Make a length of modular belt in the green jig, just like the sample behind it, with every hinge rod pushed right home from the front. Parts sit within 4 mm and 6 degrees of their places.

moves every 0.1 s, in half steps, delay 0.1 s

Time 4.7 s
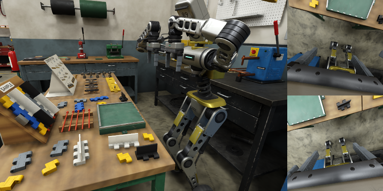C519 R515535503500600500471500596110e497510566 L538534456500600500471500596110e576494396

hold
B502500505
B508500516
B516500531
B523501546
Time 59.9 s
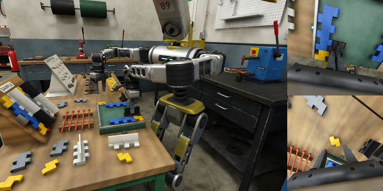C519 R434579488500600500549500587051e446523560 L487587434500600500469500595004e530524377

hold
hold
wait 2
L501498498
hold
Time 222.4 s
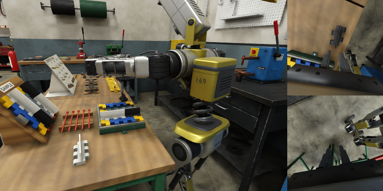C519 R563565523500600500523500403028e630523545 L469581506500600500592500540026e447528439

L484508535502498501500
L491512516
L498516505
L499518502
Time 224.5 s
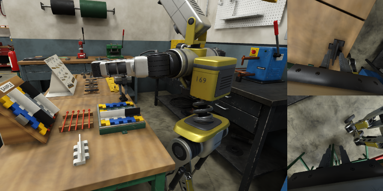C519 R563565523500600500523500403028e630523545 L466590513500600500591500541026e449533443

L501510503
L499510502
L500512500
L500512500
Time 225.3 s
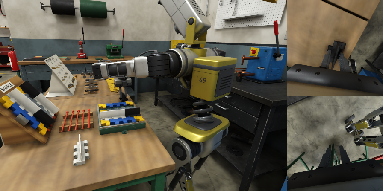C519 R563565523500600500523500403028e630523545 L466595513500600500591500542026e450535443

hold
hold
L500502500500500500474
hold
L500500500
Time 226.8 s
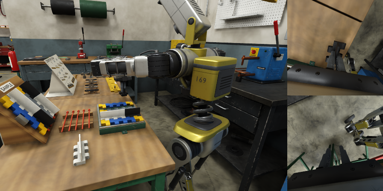C519 R563565523500600500523500403028e630523545 L466584512500600501589500545004e448531442

L488484455499470497500
L488494455499466497500
L487496452501466498500
L487496450503468499500
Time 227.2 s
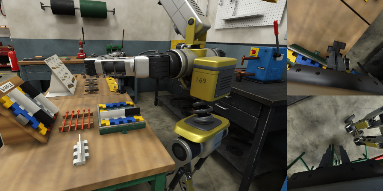C519 R563565523500600500523500403028e630523545 L464578502501600501577498564004e444528432

L489498451503468497500
L489498451502466496500
L487498450501466498500
L487496452501466498500
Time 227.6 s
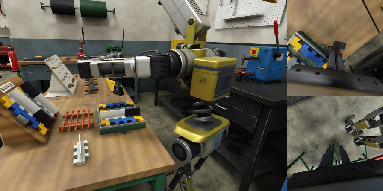C519 R563565523500600500523500403028e630523545 L460577490502600504555495583004e440529417

L488496453501468498500
L488496453501468498500
L486494454503466499500
L486494454503466499500e502488446
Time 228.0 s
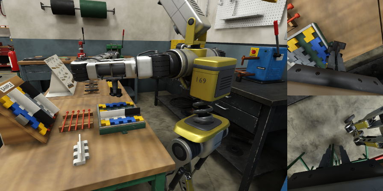C519 R563565523500600500523500403028e630523545 L458576481502600506535494593004e440528408

L486496454502468501500
L487498452502468501500
L488498453501466498500
L488496453501466498500
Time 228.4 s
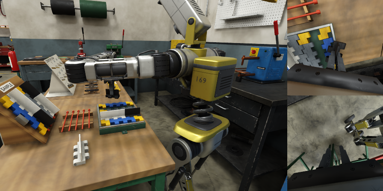C519 R563565523500600500523500403028e630523545 L455575469500600508507492599004e441526392

L489496451502468501500
L489496451502468501500
L486496454502468501500
L487506461502474501500
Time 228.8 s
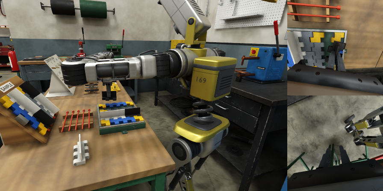C519 R563565523500600500523500403028e630523545 L452574458498600510481490598004e445525380

L489518471502480501500
L494522484
L498522495500496500500
L501522498
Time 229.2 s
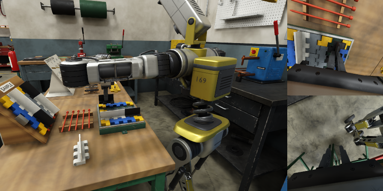C519 R563565523500600500523500403028e630523545 L450578453496599510470489595004e447525375

L500518500
L500512500
L500508500
L500506500
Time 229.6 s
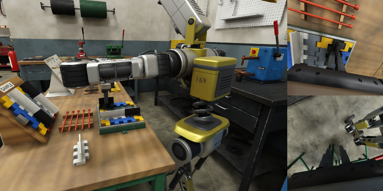C519 R563565523500600500523500403028e630523545 L450582453496599510469489594004e447525375

hold
hold
hold
L499502502
L499504502
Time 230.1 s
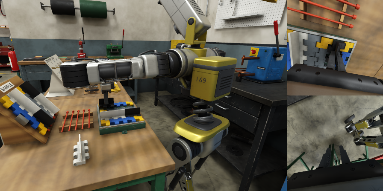C519 R563565523500600500523500403028e630523545 L450582453496599510469489594004e447525375

L502504501
L502504501
L500504500
hold
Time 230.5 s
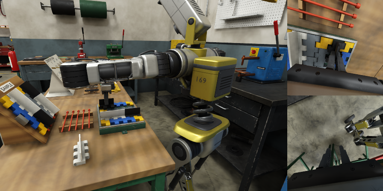C519 R563565523500600500523500403028e630523545 L450583453496599510469489594004e447525376

L499502497
hold
hold
hold
L500500500501502498500
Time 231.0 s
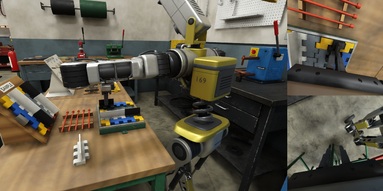C519 R563565523500600500523500403028e630523545 L450584453496599510469489594004e447525375

hold
hold
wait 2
L500502500
L499502502
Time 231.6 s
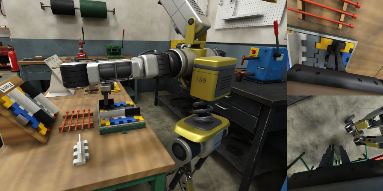C519 R563565523500600500523500403028e630523545 L450584453497599511470489595004e447525375

L497504501
hold
hold
hold
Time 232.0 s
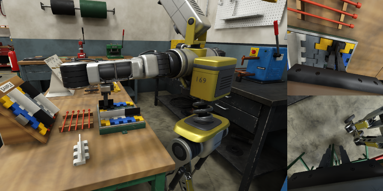C519 R563565523500600500523500403028e630523545 L450585453497599511470489595004e447526375

hold
L500500500499500502500
L501500498
L503500497
hold
L501500498
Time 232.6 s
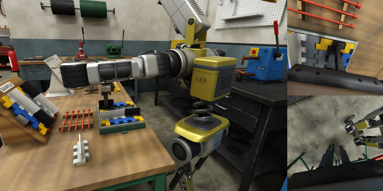C519 R563565523500600500523500403028e630523545 L450585453496599510470489595004e447526375

L501500498
hold
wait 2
L499500497
hold
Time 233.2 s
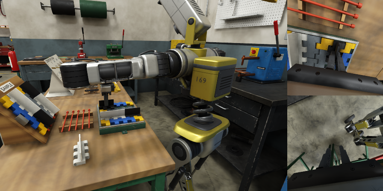C519 R563565523500600500523500403028e630523545 L450585452496599510470489595004e447525375

hold
hold
L499498502
L498500504
L498500504498500499500
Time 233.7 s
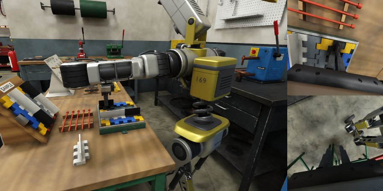C519 R563565523500600500523500403028e630523545 L450585452496599510470489595004e447525375

L498500504
L499500502498500499500
L500502500496500498500
L502502501494500499500
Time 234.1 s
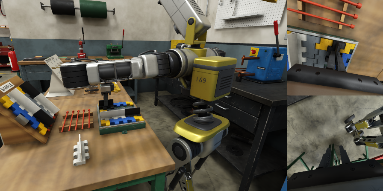C519 R563565523500600500523500403028e630523545 L450585453497600509470491595004e447526376

L501504503494500499500
L499504502495500498500
L500500500500500500500
hold
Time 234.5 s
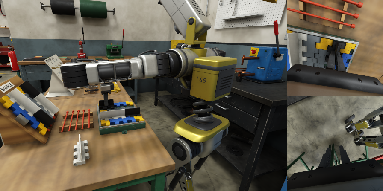C519 R563565523500600500523500403028e630523545 L450585453498600505470494595004e446526378

hold
hold
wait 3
L499498497498500499500
hold
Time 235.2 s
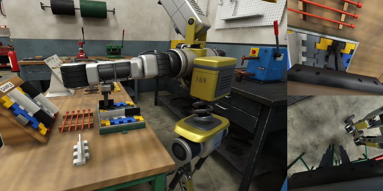C519 R563565523500600500523500403028e630523545 L450585453498600506470494595004e446526378

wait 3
L499502502
L499504502500498500500
hold
L500502500
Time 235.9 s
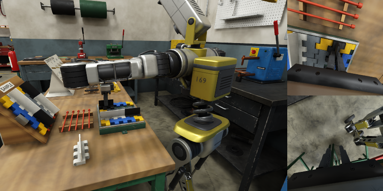C519 R563565523500600500523500403028e630523545 L450585453498600505469495595004e446526378

L500502500
L500504500
L498504499498500499500
L498504499496500498500
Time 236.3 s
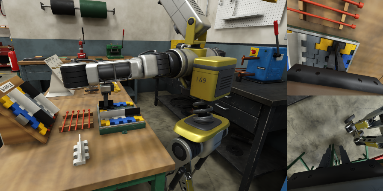C519 R563565523500600500523500403028e630523545 L450586453498600505469495595004e446527378

L500504500496500498500
L500504500496500498500
L500502500494500499500
L500502500
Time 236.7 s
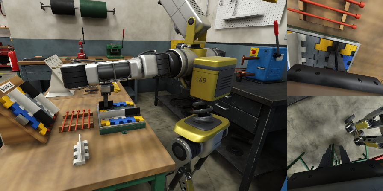C519 R563565523500600500523500403028e630523545 L449587453499600502469498595004e445527381

L498502499
hold
hold
L500500500500500500500
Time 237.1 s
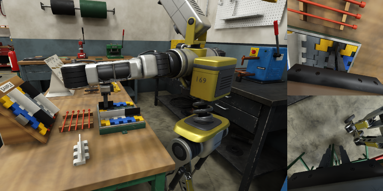C519 R563565523500600500523500403028e630523545 L449587453499600500469500595004e445527381

hold
L500500500500500500520
hold
hold
hold
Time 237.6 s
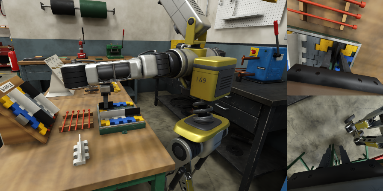C519 R563565523500600500523500403028e630523545 L449587453499600500469500595024e445527381

L500488500
L500474500
L500458496500502500500
L499450488500506500500
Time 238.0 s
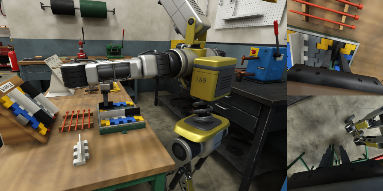C519 R563565523500600500523500403028e630523545 L449583453499600500469499595024e445527381

L492458470500516500500
L486474450498526499500
L484488438499532497500
L483496435500534500500
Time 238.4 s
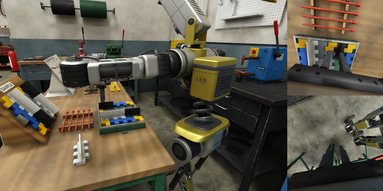C519 R563565523500600500523500403028e630523545 L447575442500600500487500599024e450523370

L485498436500532500500
L486498439498532499500
L484500438498534499500
L484500438500534500500
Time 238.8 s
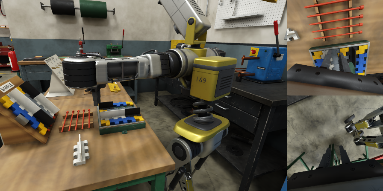C519 R563565523500600500523500403028e630523545 L444575430500600500509500600024e456520361

L486498439500532500500
L485498441498532499500e541494462
L484500438498534499500
L485502436500534500500
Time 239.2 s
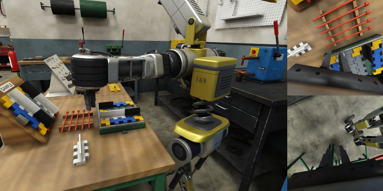C519 R563565523500600500523500403028e630523545 L440575417500600500534500594024e466517351

L495504438500534500500
L503504440498534499500
L509506441498532499500
L511506441500532500500
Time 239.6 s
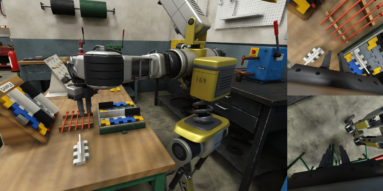C519 R563565523500600500523500403028e630523545 L440576401501600499559500580024e480514342

L509506441500534500500e555498475
L506508439500534500500
L503508440500532500500
L503506440500532500500
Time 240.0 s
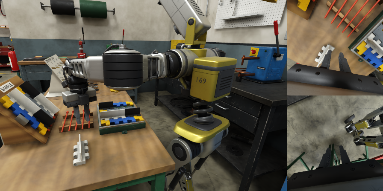C519 R563565523500600500523500403028e630523545 L441577388501600500578500563024e492513337

L506506439500534500500
L509506441500532500500
L510510450500526500500
L507512461500522500500e527506494
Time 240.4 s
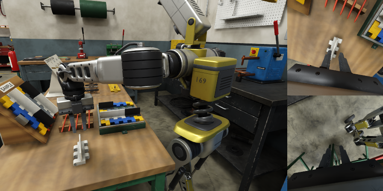C519 R563565523500600500523500403028e630523545 L443579375501600500590499543024e502512335

L503518479
L499522493497504501500
L499520497
L500516500500500500500
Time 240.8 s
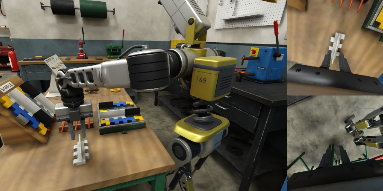C519 R563565523500600500523500403028e630523545 L443583372500600499593500538024e503513335

L500514500
L500512500
L500508500
L500504500
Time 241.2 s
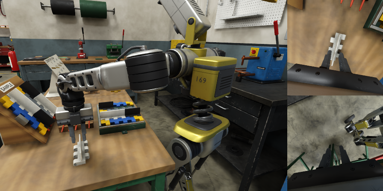C519 R563565523500600500523500403028e630523545 L443586372500600500593500538024e502514335

hold
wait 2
L500504500
L501506498
L500508500
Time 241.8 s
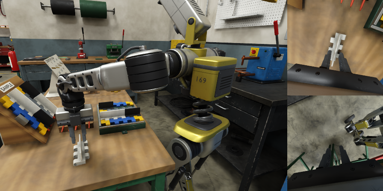C519 R563565523500600500523500403028e630523545 L443586372500600500593500538024e502514335

L500510500
L499510502
L500510500
L502510501
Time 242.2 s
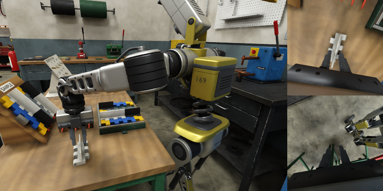C519 R563565523500600500523500403028e630523545 L443589372500600500593500538024e501514335

L502510501
L502512501
L500512500e498510499
L500510500
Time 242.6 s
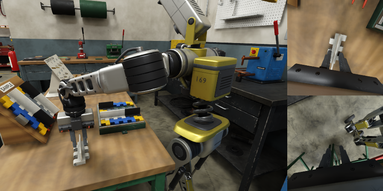C519 R563565523500600500523500403028e630523545 L444591372500600500593500538024e501514335

L500512500
L500512500
L498510499
L498510499
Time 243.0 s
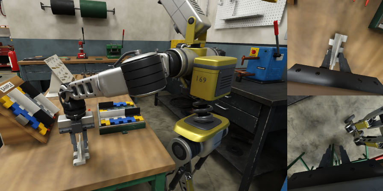C519 R563565523500600500523500403028e630523545 L443594372501600500593500538024e500516335

L499508502
L499504502
hold
hold
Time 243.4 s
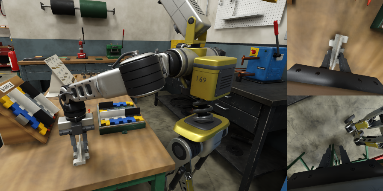C519 R563565523500600500523500403028e630523545 L443595372500600500593500538024e500516335

L500500500500500500476
hold
hold
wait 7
Re497508501 L501488498e510508498
